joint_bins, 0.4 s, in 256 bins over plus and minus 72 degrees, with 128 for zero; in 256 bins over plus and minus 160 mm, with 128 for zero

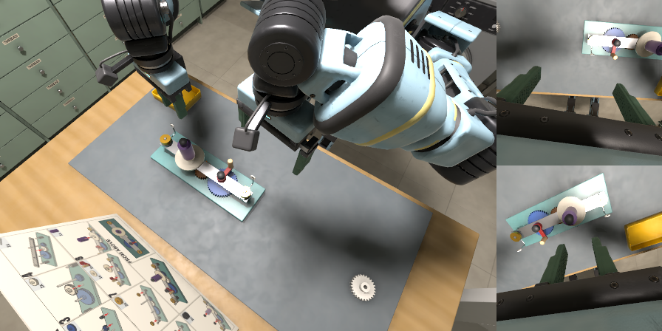R joints 143 15 -90 69 -71 103 -124, 564 -78 238, -1 0 -100, 0 -100 0, 38. L joints 142 27 -77 81 -73 115 -120, 521 158 294, 0 0 -100, 0 -100 0, 110. Torso joints 361. Base. Camera 713 291 676, -32 -32 -89, -70 72 0

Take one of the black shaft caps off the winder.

118 125 125 126 121 119 127 89 128 128 128 128 128 128 128 255 128 128 128 128
